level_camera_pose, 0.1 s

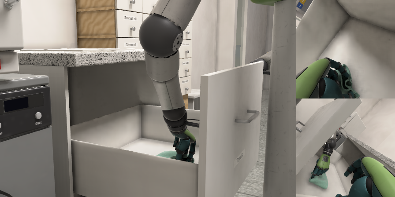R 305 196 1218, -52 81 -27, -65 -58 -49, 29, tips 15 16 124, 15 77 125, 6 43 74, -10 40 66, -21 39 60. L 114 397 1028, -19 98 3, -59 -8 -80, 19, tips 15 -25 124, 21 -75 125, 7 -44 69, -9 -41 61, -22 -40 55. Camera 923, 0 17 99, 100 0 0
R576549555448581473435442451029t500500500i500500500m500500500r500500500l500500500 L529599507481598503441492420019t500500500i500500500m500500500r500500500l500500500

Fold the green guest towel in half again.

Rt500499500 L529599507484599505441494420020
